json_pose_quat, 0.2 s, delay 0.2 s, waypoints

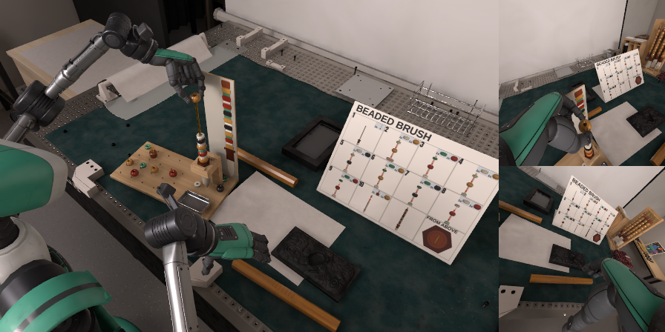R 382 -311 1033, 0 0 -100, 92 -38 0, 96, tips 15 -12 123, 21 106 124, 4 106 125, -13 107 122, -28 104 102. L 592 14 1171, -6 -50 -87, -99 13 0, 11, tips 16 -29 125, 15 -66 125, 7 -44 66, -10 -42 59, -22 -41 54. Base. Camera 116 -598 1706, 52 47 -72, 66 -75 -1
{"right": {"position": [0.382, -0.311, 1.033], "rotation": [0.002, 0.831, 0.556, 0.000], "gripper": 0.096, "thumb": [0.015, -0.012, 0.123], "index": [0.021, 0.106, 0.124], "middle": [0.004, 0.106, 0.125], "ring": [-0.013, 0.107, 0.122], "little": [-0.028, 0.104, 0.102]}, "left": {"position": [0.592, 0.014, 1.171], "rotation": [0.194, 0.638, -0.725, 0.172], "gripper": 0.011, "thumb": [0.016, -0.029, 0.125], "index": [0.015, -0.066, 0.125], "middle": [0.007, -0.044, 0.066], "ring": [-0.010, -0.042, 0.059], "little": [-0.022, -0.041, 0.054]}, "base": [0.000, 0.000, 0.000]}

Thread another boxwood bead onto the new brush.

{"right": {"rotation": [0.001, 0.830, 0.557, 0.000]}, "left": {"position": [0.592, 0.013, 1.163], "gripper": 0.000, "thumb": [0.016, -0.034, 0.123], "index": [0.016, -0.061, 0.124], "ring": [-0.010, -0.042, 0.060]}}
